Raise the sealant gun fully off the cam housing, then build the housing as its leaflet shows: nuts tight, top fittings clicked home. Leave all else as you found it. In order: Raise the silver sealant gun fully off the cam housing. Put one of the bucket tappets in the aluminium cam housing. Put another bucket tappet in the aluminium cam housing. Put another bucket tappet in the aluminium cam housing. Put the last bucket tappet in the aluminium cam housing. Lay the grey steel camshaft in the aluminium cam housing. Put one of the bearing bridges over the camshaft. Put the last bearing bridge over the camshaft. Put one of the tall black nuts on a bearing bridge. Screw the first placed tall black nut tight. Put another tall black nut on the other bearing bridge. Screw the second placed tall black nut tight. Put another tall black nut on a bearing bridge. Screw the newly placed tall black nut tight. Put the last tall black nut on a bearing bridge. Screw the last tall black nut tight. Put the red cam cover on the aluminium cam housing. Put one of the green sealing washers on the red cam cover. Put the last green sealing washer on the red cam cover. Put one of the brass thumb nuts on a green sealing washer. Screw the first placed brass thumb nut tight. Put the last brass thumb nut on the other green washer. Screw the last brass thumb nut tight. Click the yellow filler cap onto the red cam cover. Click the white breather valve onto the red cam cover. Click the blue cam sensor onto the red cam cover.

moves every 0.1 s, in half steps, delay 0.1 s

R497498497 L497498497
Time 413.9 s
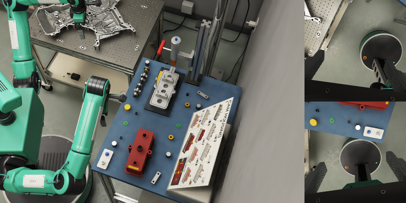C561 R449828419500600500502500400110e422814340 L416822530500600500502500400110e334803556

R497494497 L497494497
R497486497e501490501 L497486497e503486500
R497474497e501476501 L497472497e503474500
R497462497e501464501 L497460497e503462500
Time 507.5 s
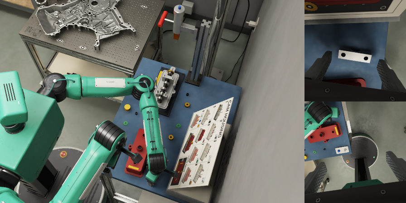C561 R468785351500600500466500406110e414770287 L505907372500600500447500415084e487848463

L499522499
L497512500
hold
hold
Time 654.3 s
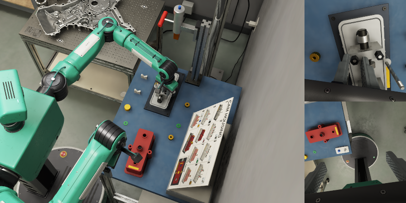C561 R468785351500600500466500406110e414769286 L517888480499600500418499557021e443829535

L497498497500388500500
L496498499500388500500
L496496499500388500500
L497498500501390501500e504496499
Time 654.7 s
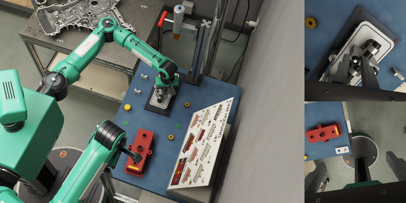C561 R468785351500600500466500406110e414769286 L517889479499600500402499479021e443830535

L497498500501390501500
L499496499500388500500
L499498499500390500500
L497496500500390500500
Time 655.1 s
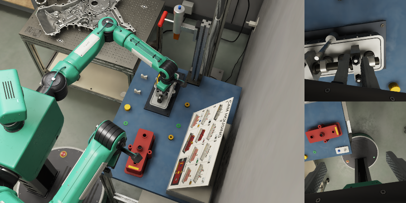C561 R468785351500600500466500406110e414769286 L517889479499600499447499415021e443829536

L497498500500388500500
L497498500500388500500
Re501502504 L497498497500388500500e504496499
L497496497500388500500
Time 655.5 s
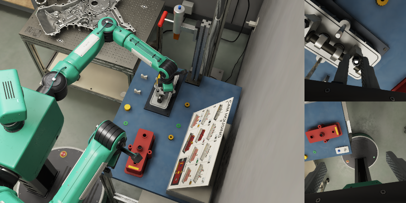C561 R468785351500600500466500406110e414769286 L518889480500600499524499403021e443830536

L499494499501390499500
L499498499500390500500
L499498499500390500500
L499498499500388500500
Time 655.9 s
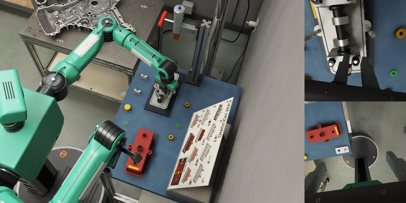C561 R468785351500600500466500406110e414769286 L518889480501600499587499450021e443830536

L496498499500396500500
L496498499500434500500
hold
L499496499501496499500
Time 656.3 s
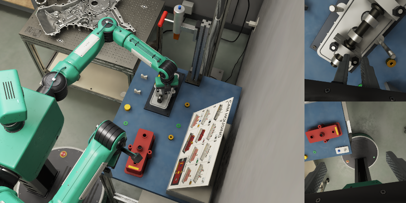C561 R468785351500600500466500406110e414769286 L517889480500600500599500516021e443830536

hold
hold
L496498499500546500479e503494500
L496498499500590500500
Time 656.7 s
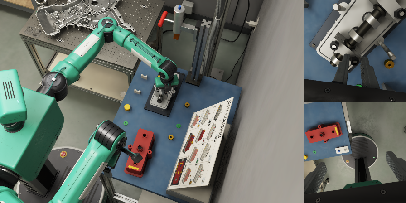C561 R468785351500600500466500406110e414769286 L518889480501600500598499518021e443830536

L497496497500608500500
L496496499500612500500
L496496499500612500500
L496496499500612500500
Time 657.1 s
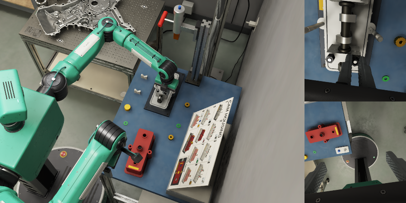C561 R468785351500600500466500406110e414769286 L518889479501600500586499449012e443830536

L496496499500610500500
Re501502504 L496496499500612500500e507496496
L496496499500610500500
L496496499500612500500
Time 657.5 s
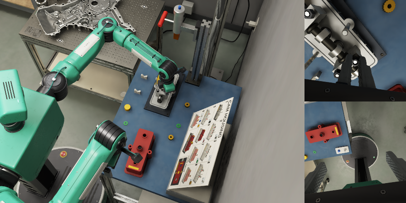C561 R468785351500600500466500406110e414769286 L518889479500600499523499403012e443830536

L496496499500612500500
L494496500500612500500
L494496500500610500500
L496496501500610500500
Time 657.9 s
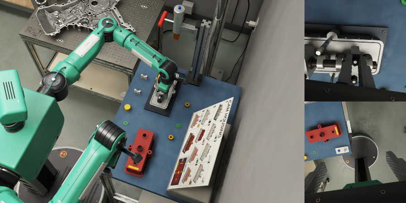C561 R468785351500600500466500406110e414769286 L518889479500600499446499416012e443830536

L496496501501612501500e506496497
L496496501501610499500
L496496501500612500500
L497496503500612500500
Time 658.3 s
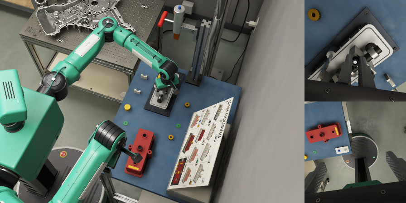C561 R468785351500600500466500406110e414768286 L518889479499600500402499480012e443829535

L497496503501610501500
L497498503501612499500
L497498503501610499500
L499498501501612499500e504496499
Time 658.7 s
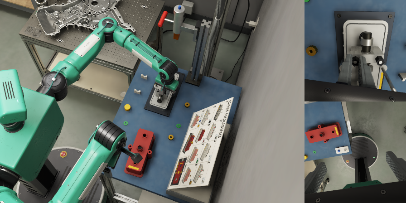C561 R468785351500600500466500406110e414768286 L517889479499600500418499558012e443830535

Re506508506 L499498501501610499500
L499498501501610499500e507496499
L499498501500612500500
L499498501500604500500
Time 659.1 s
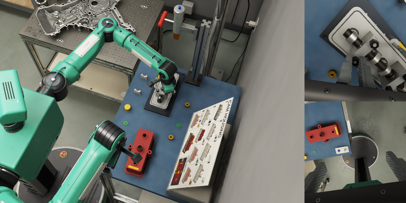C561 R468785351500600500466500406110e414769286 L517889479500600500485500599012e443830535

L499498501501566499500
L499498501501518499515
L499498501500460500509
L499498501500414500500
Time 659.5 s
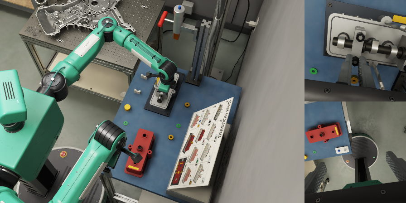C561 R468785351500600500466500406110e414769286 L517889479500600501532499595012e443829535

L499496499501392499500
L497496497501390499500
L497498497500390500500
L496498499500388500500
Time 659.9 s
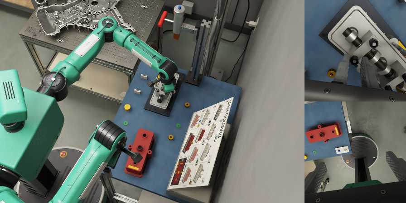C561 R468785351500600500466500406110e414769286 L518889479500600501465499594021e443830535

L497498500500388500500e506496497
L499498499500390500500
L497496497500390500500
L496498499500388500500
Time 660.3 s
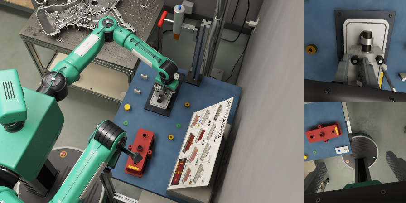C561 R468785351500600500466500406110e414769286 L518889479499600500408499539021e443829535

L497498500500388500500
L499498499500390500500
L499496499500390500500
L497496500500390500500e504496499
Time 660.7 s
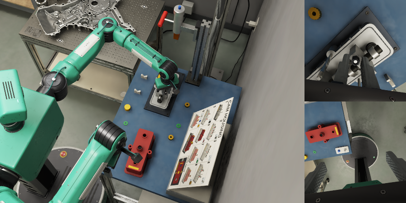C561 R468785351500600500466500406110e414769286 L518889479499600500408499461021e443830535

L497496500500390500500
L497496497500390500500
L496498499500388500500
L496498499500388500500
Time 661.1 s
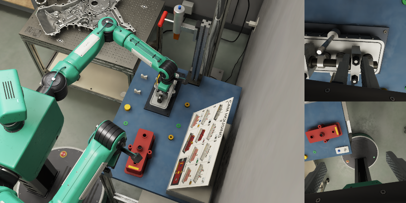C561 R468785351500600500466500406110e414769286 L518889479500600499464499407021e443830536

L497498500500388500500
L499498499500390500500
Re501502504 L499496499500388500500e504494499
L496496499500388500500
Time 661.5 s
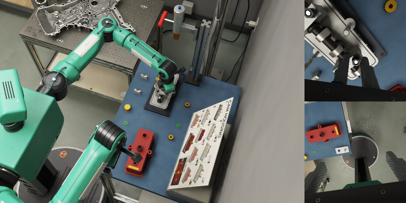C561 R468785351500600500466500406110e414769286 L518889480500600499543499410021e443830536

L497496500500388500500
L497498500500390500500
L499498499500390500500
L497496497500396500500
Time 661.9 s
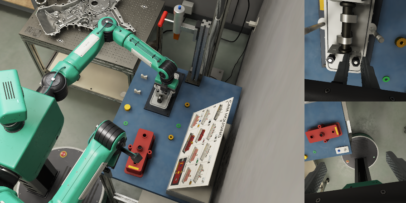C561 R468785351500600500466500406110e414769286 L517889480500600500595500468021e443829536

L497498497500434500500
L497498497501474499500
hold
L497496500
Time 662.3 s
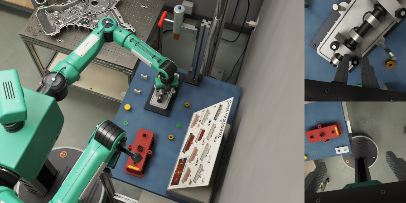C561 R468785351500600500466500406110e414769286 L517889479500600500598500518021e443830536

hold
hold
hold
L497498500
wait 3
L499498499500544500479
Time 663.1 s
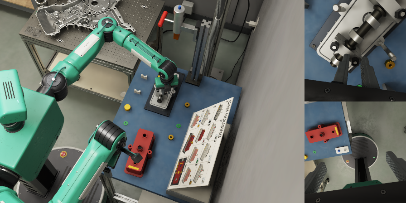C561 R468785351500600500466500406110e414769286 L517889480501600500598499517021e443830536

L499498499500588500500
L499498499500610500500e503496500
L496498499500612500500
L496498499500612500500
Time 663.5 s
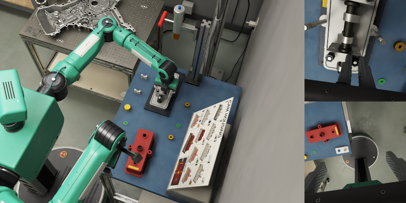C561 R468785351500600500466500406110e414769286 L518889480501600500591499458012e443830536

L494498497500610500500
L494498497500612500500
L494496497500610500500
L496498499500610500500
